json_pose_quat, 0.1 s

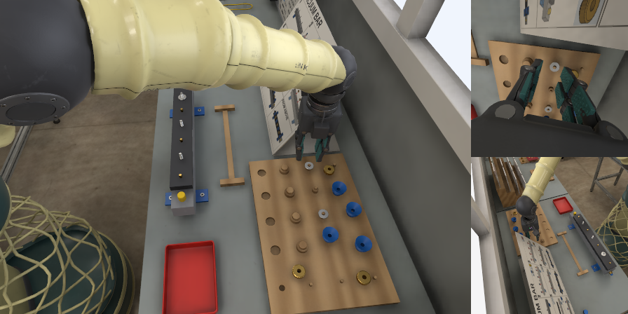R 873 -392 85, 0 1 -100, 79 -61 -1, 35. Camera 485 -692 668, 31 52 -80, 84 -54 -3
{"arm": {"position": [0.873, -0.392, 0.085], "rotation": [0.004, -0.897, -0.442, 0.001], "gripper": 0.035}}

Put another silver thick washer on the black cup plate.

{"arm": {"position": [0.883, -0.397, 0.055], "rotation": [-0.001, -0.897, -0.442, -0.001]}}
